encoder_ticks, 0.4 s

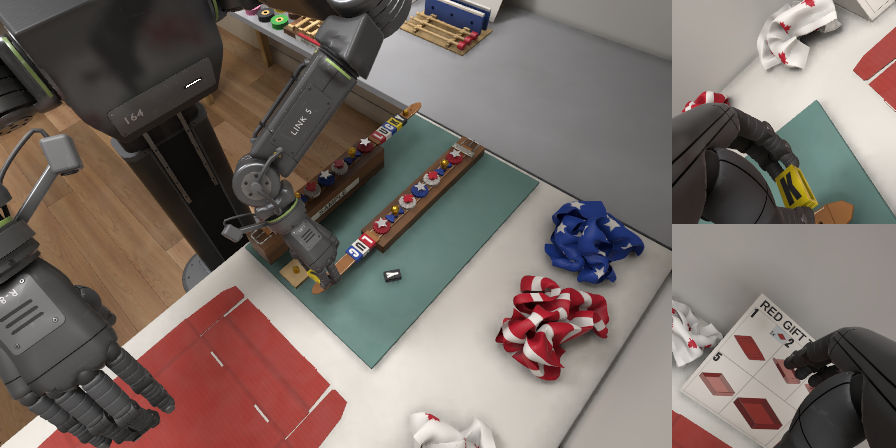R joints 129 48 -110 97 89 -72 49, 571 -222 400, 0 0 -100, 100 0 0, 81, tips 13 -10 103, 18 89 104, 3 89 105, -11 90 102, -24 88 86. L joints 102 12 -125 110 52 -70 120, 481 8 104, 0 1 -100, -99 -13 0, 27, tips 12 -19 104, 20 -59 105, 5 -58 105, -8 -35 47, -18 -35 43. Torso joints 737. Base. Camera 772 -135 723, -46 31 -83, 67 74 -9
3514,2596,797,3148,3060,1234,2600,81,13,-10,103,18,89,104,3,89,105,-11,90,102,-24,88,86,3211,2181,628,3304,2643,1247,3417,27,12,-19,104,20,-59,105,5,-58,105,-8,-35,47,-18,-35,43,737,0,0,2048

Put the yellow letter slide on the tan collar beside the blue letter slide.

3516,2594,799,3145,3063,1232,2598,81,13,-10,103,18,89,104,3,89,105,-11,90,102,-24,88,86,3107,2128,627,3230,2549,1273,3393,12,13,-31,102,19,-54,103,5,-53,103,-9,-35,47,-18,-35,43,734,0,0,2048
